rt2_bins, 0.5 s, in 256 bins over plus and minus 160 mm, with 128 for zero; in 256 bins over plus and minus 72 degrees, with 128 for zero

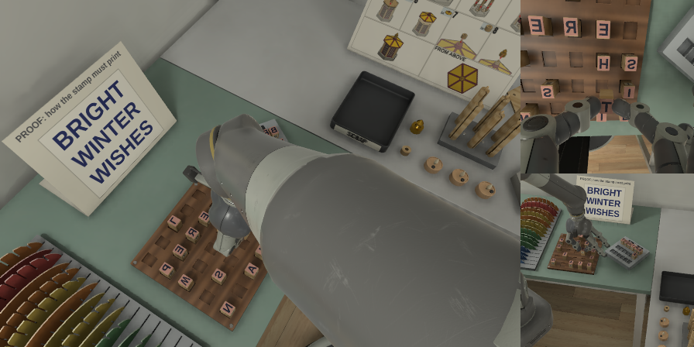R 536 131 79, 4 -6 -100, 47 -88 7, 12, tips 0 -20 175, 30 107 170, 0 16 177, -30 105 172. Camera 310 263 749, 40 -28 -87, -51 -86 5

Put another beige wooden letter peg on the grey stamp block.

0 187 83 135 128 128 100 255 128 126 129 128 123 131 128 131 130 128 127 128
